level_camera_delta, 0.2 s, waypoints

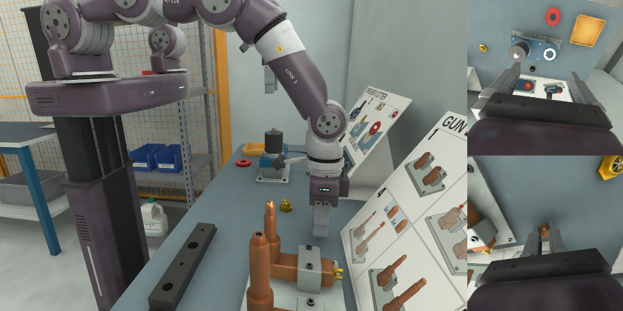R 164 318 461, 0 100 0, 26 0 97, 19. L 124 68 890, 1 100 0, 25 0 97, 94. Base. Camera 350, -1 32 95, 100 5 0

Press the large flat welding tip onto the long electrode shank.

R499457501500500501481 L500500500 B500500500
